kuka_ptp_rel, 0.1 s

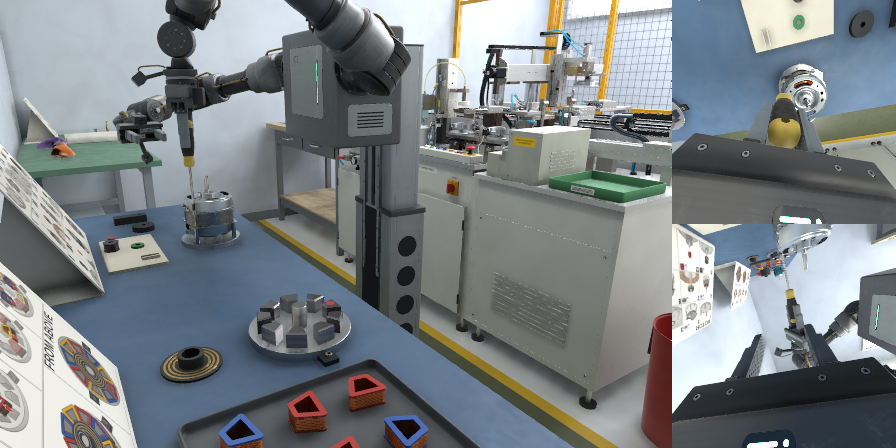R joints 72 53 -88 97 -13 55 64, 506 -152 240, -17 98 -6, -98 -17 0, 55. L joints 127 8 -115 113 -59 26 -5, 445 67 253, 0 0 -100, -34 -94 0, 32. Torso joints 794. Base. Camera 596 1175 390, -40 -87 -30, -91 42 -1

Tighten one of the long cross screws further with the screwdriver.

L: PTP_REL {A1 -0.71, A2 0.30, A3 0.85, A4 -0.19, A5 -1.18, A6 -0.23, A7 11.92}
L: GRIP(0.2)
